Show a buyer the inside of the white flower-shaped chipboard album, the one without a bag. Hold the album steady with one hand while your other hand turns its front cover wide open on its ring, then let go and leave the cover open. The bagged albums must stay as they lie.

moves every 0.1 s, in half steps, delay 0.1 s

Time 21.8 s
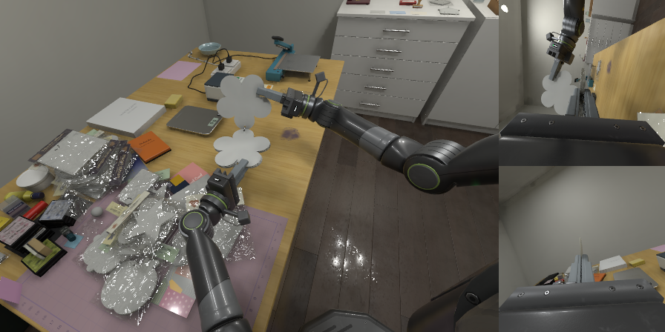C547 R503586407407473526516533593000e593594330 L492615360549498587505600499008e494612245

R514530552443504510500
R513536548444506509500
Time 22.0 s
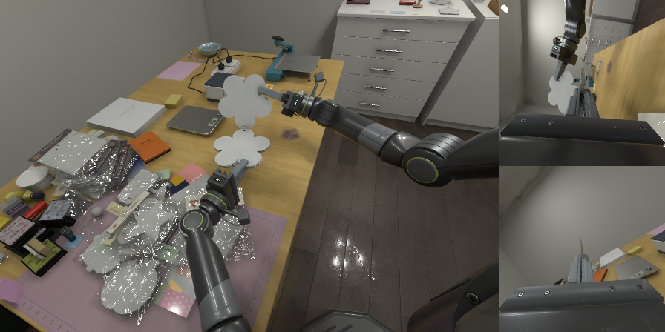C547 R504590415409477534515559580000e593591335 L492615361549498587505600499008e494612245

R512542543444506509500
R513546538444506509500
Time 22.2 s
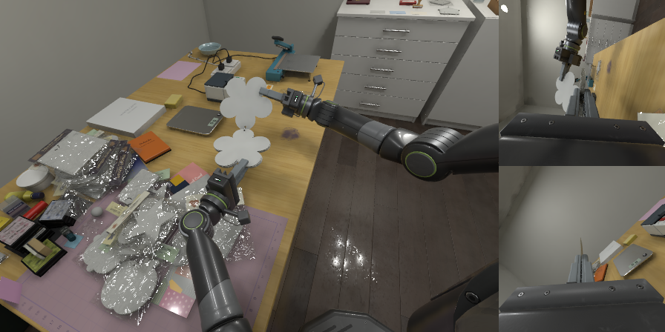C547 R505595420410482540513575564000e593589337 L492615361549498587505600499008e494612245

R511548532444506509500
R511550524449506508500
